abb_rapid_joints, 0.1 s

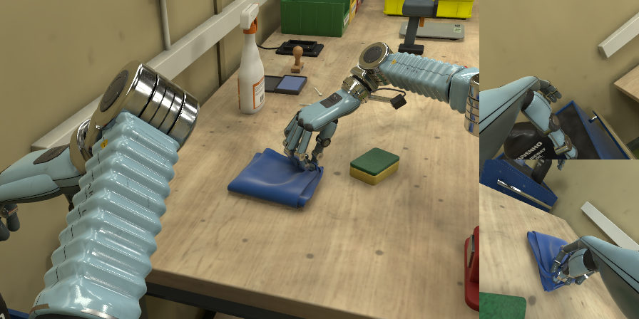R joints 18 87 -13 45 -41 79 94, 439 -585 32, 0 1 -100, 76 65 1, 0, tips 15 82 125, 26 94 127, 6 93 127, -11 90 122, -28 93 106. L joints 94 37 -49 96 47 -98 66, 619 -16 228, 0 0 -100, -100 0 0, 108, tips 16 -23 126, 25 -155 127, 6 -155 127, -11 -156 122, -28 -156 103. Torso joints 352. Camera 234 366 605, 31 -81 -50, -94 -34 -4
T_ROB_R: MoveAbsJ [17.7,87.1,-13.4,45.4,-41.3,79.2,94.2], vmax, fine, tool0;
T_ROB_R: g_MoveTo 0.0;
T_ROB_R: Set_thumb [15.4,82.0,125.4];
T_ROB_R: Set_index [25.8,93.6,127.4];
T_ROB_R: Set_middle [6.0,93.5,126.6];
T_ROB_R: Set_ring [-11.1,89.9,122.2];
T_ROB_R: Set_little [-27.6,92.9,106.1];
T_ROB_L: MoveAbsJ [93.5,36.6,-48.8,95.5,47.4,-98.4,65.7], vmax, fine, tool0;
T_ROB_L: g_MoveTo 108.0;
T_ROB_L: Set_thumb [16.1,-22.7,126.3];
T_ROB_L: Set_index [24.9,-155.2,127.3];
T_ROB_L: Set_middle [6.5,-155.1,127.3];
T_ROB_L: Set_ring [-11.3,-155.9,122.4];
T_ROB_L: Set_little [-27.9,-155.8,103.1];
Set_torso [352.0];

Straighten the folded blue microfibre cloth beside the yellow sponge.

T_ROB_R: MoveAbsJ [17.8,87.7,-13.4,43.4,-41.1,81.1,93.1], vmax, fine, tool0;
T_ROB_R: Set_thumb [16.3,80.4,125.4];
T_ROB_R: Set_index [25.3,102.7,126.9];
T_ROB_R: Set_middle [6.0,102.1,127.1];
T_ROB_R: Set_ring [-11.1,105.3,122.3];
T_ROB_R: Set_little [-27.7,107.2,106.2];
T_ROB_L: MoveAbsJ [93.5,36.5,-48.8,95.5,47.4,-98.4,65.7], vmax, fine, tool0;
